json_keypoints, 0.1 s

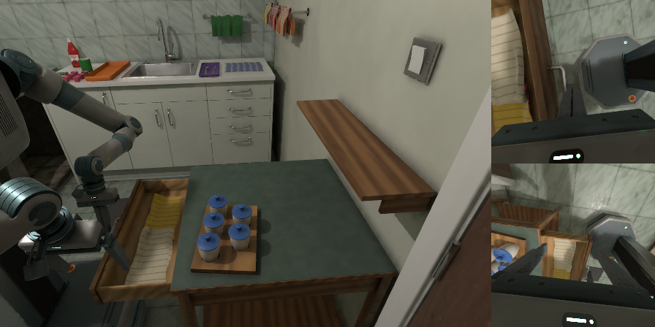R 438 -294 906, 0 26 -97, -100 0 0, 128. L 289 25 688, 4 -26 -97, -100 0 -5, 1. Base. Camera 768 -708 1437, 5 84 -54, 100 -7 -2
{"right": {"points": [438.5, -325.5, 1021.6, 512.0, -294.0, 905.6, 364.2, -294.2, 906.0]}, "left": {"points": [283.4, 55.9, 804.0, 278.0, 25.2, 687.6, 299.4, 25.2, 688.5]}, "base": [0.0, 0.0, 0.000]}

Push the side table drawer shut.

{"right": {"points": [438.9, -325.5, 1021.4, 512.3, -294.1, 905.3, 364.6, -294.2, 905.8]}, "left": {"points": [314.5, 56.7, 804.2, 307.6, 26.0, 687.7, 333.6, 26.1, 689.0]}, "base": [0.2, 0.0, 0.000]}
